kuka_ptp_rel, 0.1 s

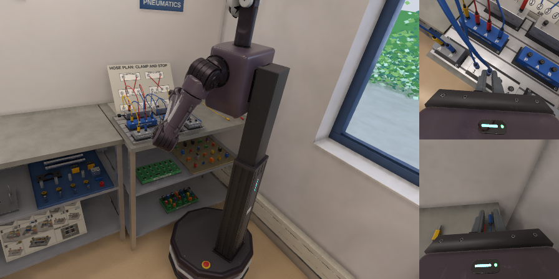R joints 26 56 -27 41 -16 1 -118, 608 -692 891, 77 -27 -57, -34 -94 0, 20. L joints 15 22 -53 120 -54 -98 118, 392 33 935, 56 9 -82, 15 -99 0, 11. Torso joints 815. Base. Camera -458 1032 1612, 43 -75 -51, -82 -56 14

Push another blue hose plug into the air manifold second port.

R: PTP_REL {A1 0.03, A2 -0.02, A3 -0.01, A4 -0.05, A5 -0.01, A6 0.02, A7 -0.02}
L: PTP_REL {A1 0.52, A2 0.33, A3 -0.71, A4 -0.32, A5 -0.01, A6 0.38, A7 0.74}
L: GRIP(0.0)
